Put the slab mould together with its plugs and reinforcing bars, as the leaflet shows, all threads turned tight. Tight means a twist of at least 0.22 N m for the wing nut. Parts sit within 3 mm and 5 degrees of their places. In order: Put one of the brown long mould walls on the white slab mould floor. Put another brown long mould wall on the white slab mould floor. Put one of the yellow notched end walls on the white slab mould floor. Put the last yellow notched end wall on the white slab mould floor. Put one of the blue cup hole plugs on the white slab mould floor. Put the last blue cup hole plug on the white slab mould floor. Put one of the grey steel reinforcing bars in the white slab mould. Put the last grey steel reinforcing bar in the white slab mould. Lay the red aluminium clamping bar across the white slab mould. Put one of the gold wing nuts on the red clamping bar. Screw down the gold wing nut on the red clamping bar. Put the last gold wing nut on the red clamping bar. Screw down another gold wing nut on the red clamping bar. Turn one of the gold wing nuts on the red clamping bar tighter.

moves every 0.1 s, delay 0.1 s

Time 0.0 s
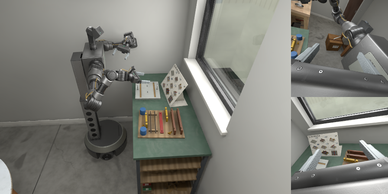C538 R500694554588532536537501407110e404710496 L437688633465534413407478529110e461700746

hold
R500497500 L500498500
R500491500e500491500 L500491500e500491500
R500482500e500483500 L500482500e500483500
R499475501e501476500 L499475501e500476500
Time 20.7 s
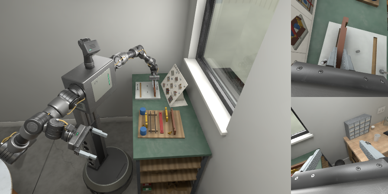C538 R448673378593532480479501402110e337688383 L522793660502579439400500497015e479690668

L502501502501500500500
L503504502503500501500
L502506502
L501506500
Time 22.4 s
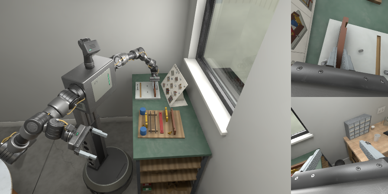C538 R448673378593531480479501402110e337688383 L523797660502579439400500497015e481694666

hold
hold
L501494500
L501482500
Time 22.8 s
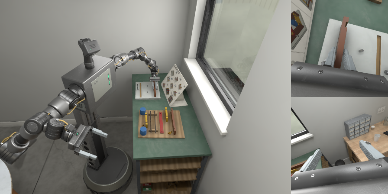C538 R448673378593532480479501402110e337688383 L523796660502579438400500497022e481694667

L502469496
L502459489
L507460474500500500514
L512471457
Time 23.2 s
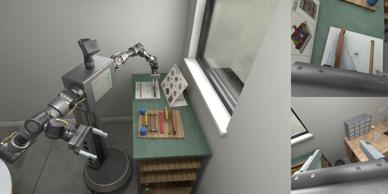C538 R448673378593531480478501402110e337688383 L524784657502579439400500497022e478686669

L517485443
L519494439
L520498437499501500500
L519500437
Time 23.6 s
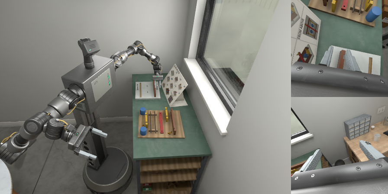C538 R448673378593532480478501402110e337688383 L530779636502579439400500497036e477681670

L518500437
L519500437
L519499438500501500500
L519499438e525518481
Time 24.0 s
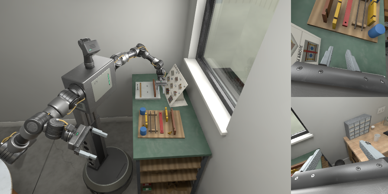C538 R448673378593531480479501402110e337688383 L538779611501579438400500498036e483686666

L519500437e528517477
L519500437
L518500438
L519500438
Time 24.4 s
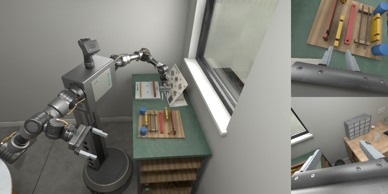C538 R448673378593532480479501402110e337688383 L546779583501579438400500499036e496695655

L519499438500501500500
L519499438
L519500439
L519501439
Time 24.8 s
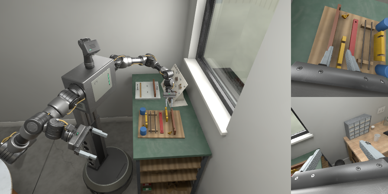C538 R448673378593532480478501402110e337688383 L553778558500579438400499500036e508702639

L518502441500500499500
L515507446
L512512459
L508516474
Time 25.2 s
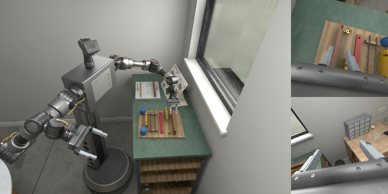C538 R448673378593532480478501402110e336688383 L560781537500579439400500500036e516707621

L504515488
L501509497
hold
hold
